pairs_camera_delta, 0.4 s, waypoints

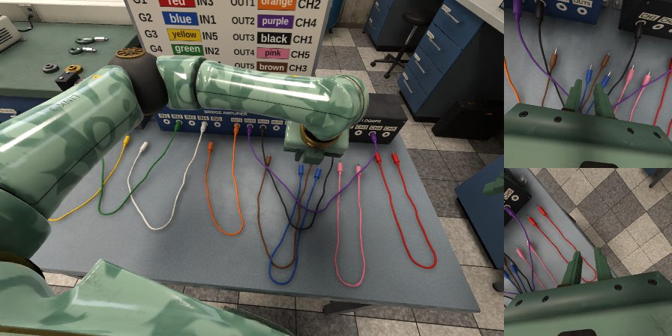R 428 43 367, 18 33 93, 85 43 -32, 23. L 124 -26 503, 5 29 95, 99 13 -9, 23. Base. Head 19 53. Camera 473, 0 -60 -80

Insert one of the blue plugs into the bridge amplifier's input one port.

R: position x=+0 y=+0 z=+0 rotation rx=-0.1 ry=+0.3 rz=+0.3 | L: position x=+5 y=+2 z=+0 rotation rx=+0.0 ry=+0.3 rz=-0.1 | base forward=+0 left=+0 turn_left=+0.0
